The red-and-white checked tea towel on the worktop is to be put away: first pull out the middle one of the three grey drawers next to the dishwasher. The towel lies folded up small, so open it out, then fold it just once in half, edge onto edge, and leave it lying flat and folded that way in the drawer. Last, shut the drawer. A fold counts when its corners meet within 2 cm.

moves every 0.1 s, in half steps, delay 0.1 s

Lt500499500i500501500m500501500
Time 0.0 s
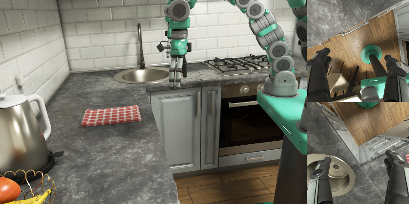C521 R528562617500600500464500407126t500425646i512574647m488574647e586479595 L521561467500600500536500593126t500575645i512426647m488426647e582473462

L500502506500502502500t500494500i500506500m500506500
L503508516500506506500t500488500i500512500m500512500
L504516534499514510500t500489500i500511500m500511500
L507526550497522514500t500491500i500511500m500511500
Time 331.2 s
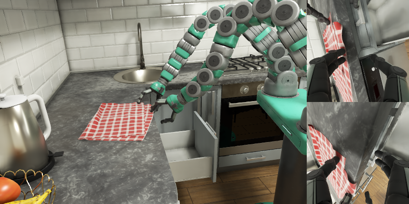C521 R484623559440574471567567532085t500447646i512547646m488550647e563520580 L499622524426561528557579479060t500539645i512462647m488462646e578522507

R504496498t500504500i500495500m500496500
R506496498t500504500i500495500m500495500 Lm500501500
R506496500t500504500i500495500m500495500
R504496500t500504500i500495500m500495500
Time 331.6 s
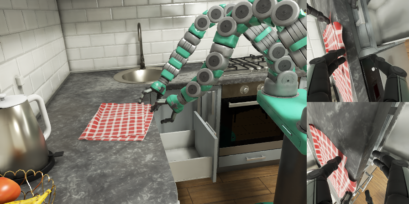C521 R485622559440574471567567532075t500452646i512541646m488545647e564519580 L499622524426561528557579479060t500539645i512462647m488462646e578522507

R504496498t500503500i500495500m500495500
R506496498t500503500i500495500m500495500
R506496500t500504500i500495500m500495500
R504496500t500505500i500495500m500495500
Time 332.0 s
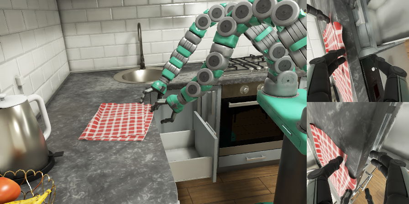C521 R486621559440574471567567532066t500455646i512536647m488539647e565518580 L499622524426561528557579479060t500539645i512462647m488462646e578522507

R504496498t500505500i500501500m500495500
R504496498t500505500i500501500m500495500
R504496500t500505500m500495500 Lm500502501
R504496500t500505500m500495500
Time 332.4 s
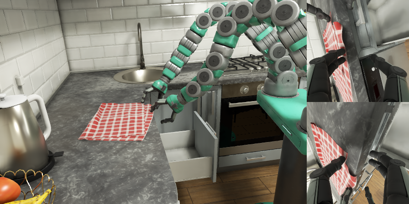C521 R487620558440574471567567532057t500461646i512536647m488534647e566517580 L499622524426561528557579479060t500539645i512462647m488462646e578522507

R504496498t500505500m500495500
R504496498t500505500m500495500
R506496500t500505500m500494500
R506496500t500505500m500494500
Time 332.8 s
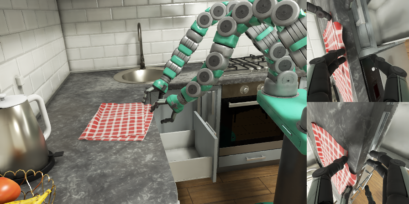C521 R488619558440574471567567532047t500468646i512536647m488527647e567516580 L499622524426561528557579479060t500539645i512462647m488462647e578522507

R504496498t500506500m500494500 Lm500502499
R504496498t500506500m500494500
R504496500t500506500m500494500
R506494500t500506500m500494500
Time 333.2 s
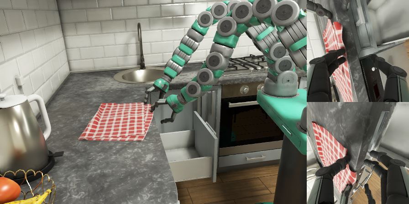C521 R489618558440574471567567532037t500474646i512536647m488521647e568515580 L499622524426561528557579479060t500539645i512462647m488462647e578522507

R506494498t500506500m500494500
R504496498t500506500m500494500
R504496498t500506500m500494500
R506496500t500506500m500494500e504494494
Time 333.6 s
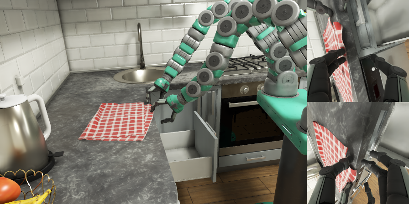C521 R490617558440574471567567532026t500482646i512536647m488514647e569514580 L499622524426561528557579478060t500539645i512462647m488462646e578522507

R506496500t500506500m500494500
R504496498t500506500m500494500
R504496498t500506500m500494500
R504496500t500506500
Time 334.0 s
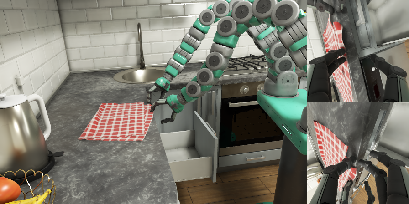C521 R491616557440574471567567532016t500489646i512536647m488507647e570513579 L499622524426561528557579478060t500539645i512462647m488462646e578522507

R502498500t500501499i500499500m500498499
Rt500503498i500496500m500497498
R500496500t500504498i500495500m500497498
R500488500t500506497i500494499m500496498
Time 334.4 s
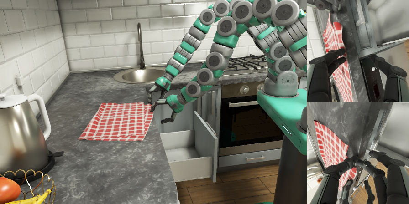C521 R491616557440574471567567532009t500492645i512534647m488503646e570513579 L499622524426561528557579478060t500539645i512462647m488462646e578522507

R500482498t500506498i500495499m500495498
R502478496t500500501i500498500m500501501
R502480496t500500502i500496501
R500484496t500500501
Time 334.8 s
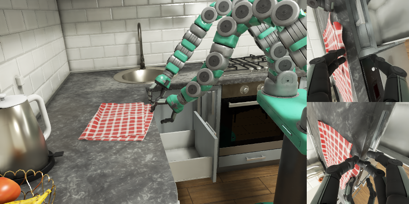C521 R492612557439574471567567532005t500494645i512529646m488504646e571510577 L499622524426561528557579478060t500539645i512462647m488462646e578522507

R500492496i500495500
Ri500495500
Ri500495500
Ri500495500
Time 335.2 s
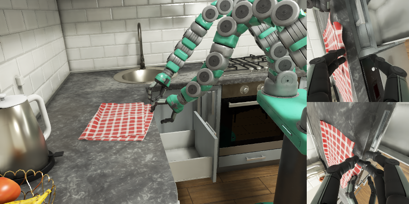C521 R492610556440574471567567532003t500494646i512524647m488504647e572508575 L499622524426561528557579478060t500539645i512462647m488462646e578522507

Rt500498500i500492500m500502500
Rt500490500m500511500
Rt500484500i500501500m500516500
R500498500502502498500t500481500i500509500m500519500
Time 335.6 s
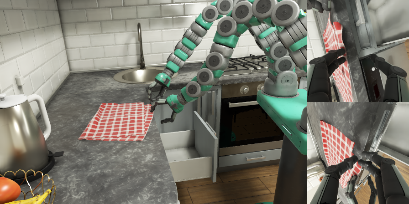C521 R492610556440574471567567532012t500486646i512517647m488513647e572508575 L499622524426561528557579478060t500539645i512462647m488462646e578522507

R502498500502502496500t500482500i500515500m500519500
R502498500502502496500t500482500i500517500m500519500
R500498500502504496500t500482500i500518500m500519500 Lm500501500
R500498500502504496500t500484500i500516500m500516500
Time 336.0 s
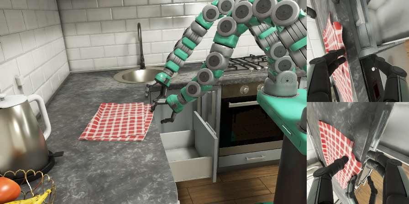C521 R492610556441576473569565531050t500466646i512533647m488533647e572507572 L499622524426561528557579478060t500539645i512462647m488462646e578522507

R500498500502502496500
R500498500502502496500
R500498500504504496500
R498500502502504496500
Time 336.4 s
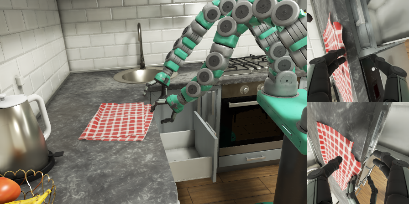C521 R492610556443578475572562531075t500453646i512545647m488545647e572506567 L499622524426561528557579478060t500539645i512462647m488462646e578522507

R498502500502502496500
R498504500
R496508502502502498500
R496510504
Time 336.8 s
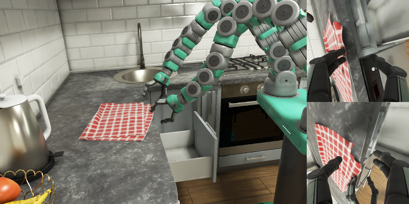C521 R492610557445580478574560531076t500453646i512546647m488546647e571507563 L499622524426561528557579478060t500539645i512462647m488462646e578522507

R496510502500502498500
R496510502500502496500
R494512504 Lm500502501
R496512502502502498500
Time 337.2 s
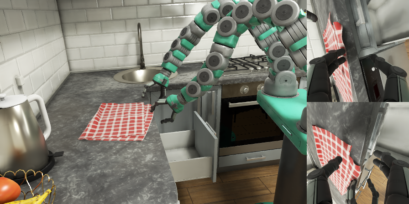C521 R491612557446581479576558530076t500453646i512546647m488546647e570508562 L499622524426561528557579479060t500539645i512462647m488462647e578522507

R496510502
R494508502500502498500
R494510504500502498500
R494510504502502498500 Lm500502499
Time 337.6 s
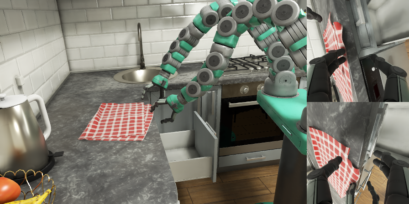C521 R490615558447582480577557529076t500453646i512546647m488546647e568510561 L499622524426561528557579479060t500539645i512462647m488462647e578522507

R494508502502502498500
R494508502
R494508502500502498500
R494508502
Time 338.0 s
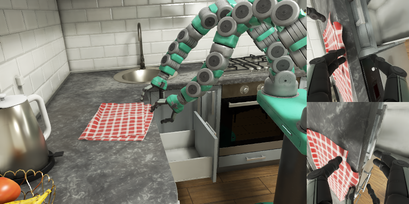C521 R489617559448583481578555528076t500453646i512546647m488546647e567512560 L499622524426561528557579478060t500539645i512462647m488462647e578522507

R492508502
R492508502
R492508500
R494508500
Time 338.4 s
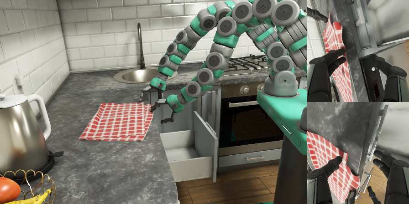C521 R487618559448584481579555528076t500453646i512546647m488546647e565514560 L499622524426561528557579478060t500539645i512462647m488462647e578522507

R494510500
R496510498
R498510498
R500508500
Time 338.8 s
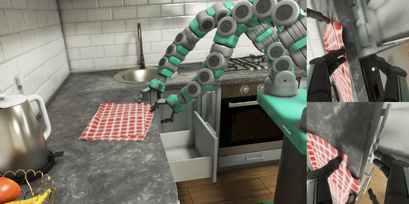C521 R486620559448584481579555528076t500453646i512546647m488546647e563516561 L499622524426561528557579478060t500539645i512462647m488462647e578522507

R500506500
R504504500t500501500
R508504500
R514504499t500503500
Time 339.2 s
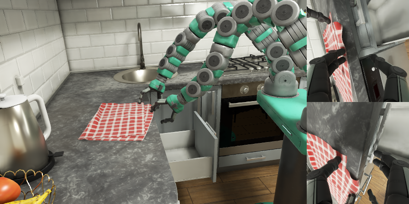C521 R486621559448583481579555528078t500451646i512546647m488546647e563516561 L499622524426561528557579478060t500539645i512462647m488462647e578522507

R520502499
R522502499502500498500t500505500
R522502501
R524502501t500506500
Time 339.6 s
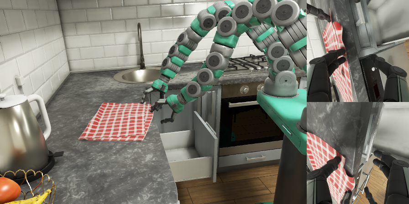C521 R491621559448584482579555528079t500450645i512546647m488546647e566514562 L499622524426561528557579478060t500539645i512462647m488462647e578522507

R526502500t500506500
R526502500t500507500e514492497
R524502501e512494497 Lm500501500
R518502499t500508500e510494497
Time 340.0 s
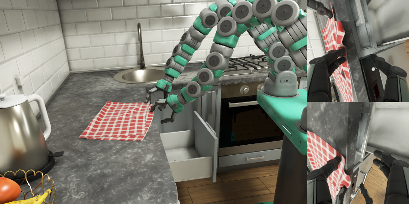C521 R496621559448584482579555528078t500450645i512546647m488546647e568512563 L499622524426561528557579478060t500539645i512462647m488462647e578522507

R512502499e506498498
R508502500t500507500
Rt500507500
R502504500
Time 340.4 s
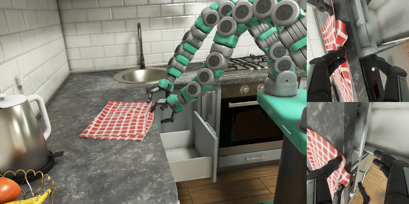C521 R498621559448584482579555528076t500453645i512546647m488546647e570511564 L499622524426561528557579478060t500539645i512462647m488462647e578522507

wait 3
Rt500502501i500496500m500496500
R502502500t500501500
R500500500t500501500i500496499m500496499
R498498500t500501500i500495500m500495500
R498496498498502502500i500495500m500495500
R496496498498502504500i500495500m500495500
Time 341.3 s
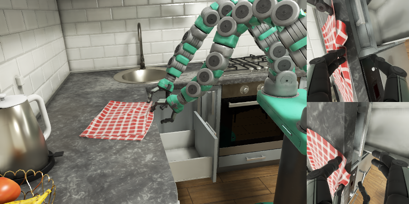C521 R498620559448584482579555528071t500453645i512541647m488541647e570511563 L499622524426561528557579478060t500539645i512462647m488462647e578522507

R496496496498502506500i500495500m500495500
R496496496498500506500i500495500m500495500
R494496498498502506500i500495500m500495500
R494498498498502506500i500495500m500495500 Lm500502500
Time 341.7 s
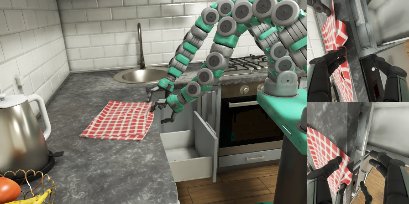C521 R497619559445581481577559526064t500453645i512534647m488534647e571511570 L499622524426561528557579479060t500539645i512462647m488462647e578522507

R496500498498502506500i500495500m500495500e503506522
R496498498498502506500i500495500m500495500
R496496498498500506500i500495500m500495500
R494496498498500506500i500495500m500495500
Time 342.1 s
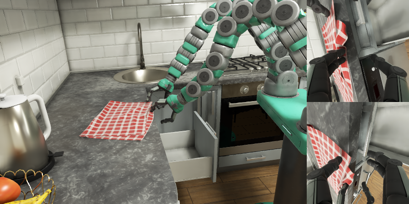C521 R496619558441579481575562524059t500453645i512529647m488529647e571511572 L499622524426561528557579479060t500539645i512462647m488462647e578522507

R494498498498502506500i500495500m500495500
R494498498496502508500i500495500m500495500
R496498498i500495500m500495500
R496498500498502506500i500495500m500495500
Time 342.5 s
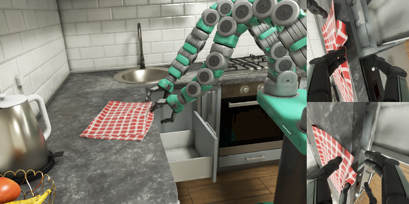C521 R494618557437575480572566523053t500453645i512523647m488523647e571512567 L499622524426561528557579478060t500539645i512462647m488462647e578522507

R496496498498502506500i500495500m500495500
R496498500498500506500i500495500m500495500
R496498498498502506500i500495500m500495500
R496498498498502506500i500495500m500495500
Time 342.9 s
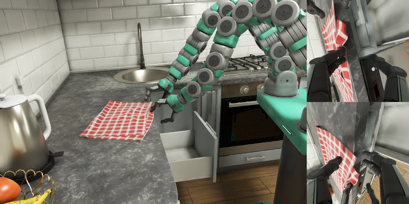C521 R493618557433572480569569521047t500453645i512517647m488517647e571513563 L499622524426561528557579478060t500539645i512462647m488462647e578522507

R496496498496500506500i500495500m500494500
R496494498498500506500i500495500m500494500
R496492500i500494500m500494500
R496494498500500502500i500494500m500494500
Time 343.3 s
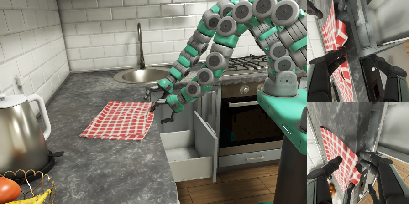C521 R492617557431569479566572520041t500453645i512512647m488511647e572514561 L499622524426561528557579478060t500539645i512462647m488462647e578522507

R496496498i500494500m500495500
Rt500503500i500498499m500498499
Rt500507500i500496498m500497498
R496498500
